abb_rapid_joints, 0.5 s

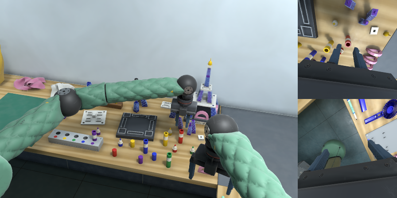R joints -3 115 19 125 -61 87 -141, 537 -442 1048, 0 0 -100, 0 -100 0, 110. L joints 95 0 -86 57 -89 96 -107, 922 -193 914, 0 0 -100, 28 -96 0, 34. Torso joints 480. Base. Camera -110 -560 1767, 74 39 -55, 48 -88 3
T_ROB_R: MoveAbsJ [-3.2,115.2,19.1,124.9,-61.2,87.3,-140.8], vmax, fine, tool0;
T_ROB_R: g_MoveTo 110.0;
T_ROB_L: MoveAbsJ [94.7,0.1,-85.5,56.5,-88.8,95.9,-107.3], vmax, fine, tool0;
T_ROB_L: g_MoveTo 34.3;
Set_torso [479.8];
Set_base [0.0,0.0,0.0];

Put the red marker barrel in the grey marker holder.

T_ROB_R: MoveAbsJ [-3.1,115.1,19.0,124.9,-61.2,87.3,-140.8], vmax, fine, tool0;
T_ROB_L: MoveAbsJ [93.8,0.2,-86.0,56.8,-89.5,94.8,-107.2], vmax, fine, tool0;
Set_base [-0.1,-0.2,0.0];
